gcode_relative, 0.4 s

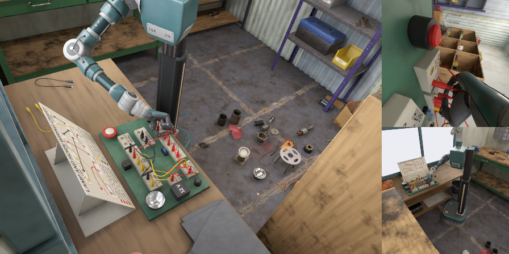R 398 236 849, 50 73 -47, -81 58 5, 0, tips 17 35 106, 20 55 108, 7 45 62, -10 43 56, -22 42 51. Base. Camera 1112 546 1791, -64 -19 -74, -43 89 14

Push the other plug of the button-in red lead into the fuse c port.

G91 G1 X-0.5 Y0.1 Z-1.7 A0.0 B0.0 C0.0 S0.0
